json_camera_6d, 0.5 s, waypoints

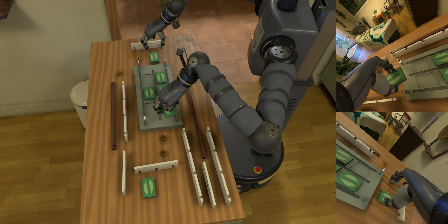R -63 -304 1272, 0 61 79, -99 11 -8, 48, tips 15 15 124, 24 78 126, 6 78 125, -10 41 65, -22 39 60. L 0 -18 1024, 0 61 79, 91 -33 25, 40, tips 15 -20 124, 24 -74 125, 6 -75 126, -10 -41 57, -22 -41 52. Base. Camera 930, 0 -61 -79
{"right": {"position": [-0.063, -0.304, 1.272], "rotation": [0.134, 0.784, -0.607, -0.991, 0.107, -0.080], "gripper": 0.048, "thumb": [0.015, 0.015, 0.124], "index": [0.024, 0.078, 0.126], "middle": [0.006, 0.078, 0.125], "ring": [-0.010, 0.041, 0.065], "little": [-0.022, 0.039, 0.060]}, "left": {"position": [0.000, -0.018, 1.024], "rotation": [-0.414, -0.722, 0.554, 0.910, -0.329, 0.252], "gripper": 0.040, "thumb": [0.015, -0.020, 0.124], "index": [0.024, -0.074, 0.125], "middle": [0.006, -0.075, 0.126], "ring": [-0.010, -0.041, 0.057], "little": [-0.022, -0.041, 0.052]}, "base": [0.000, 0.000, 0.000]}

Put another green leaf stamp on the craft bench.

{"right": {"position": [-0.050, -0.266, 1.245], "rotation": [0.135, 0.783, -0.607, -0.991, 0.108, -0.081], "gripper": 0.048, "thumb": [0.015, 0.016, 0.124], "index": [0.024, 0.078, 0.126], "middle": [0.006, 0.078, 0.125], "ring": [-0.010, 0.040, 0.066], "little": [-0.021, 0.039, 0.060]}, "left": {"position": [0.001, 0.086, 0.961], "rotation": [-0.763, -0.513, 0.395, 0.647, -0.605, 0.465], "gripper": 0.025, "thumb": [0.017, -0.042, 0.119], "index": [0.022, -0.063, 0.123], "middle": [0.006, -0.063, 0.123], "ring": [-0.011, -0.043, 0.056], "little": [-0.022, -0.042, 0.051]}, "base": [0.000, 0.000, 0.000]}
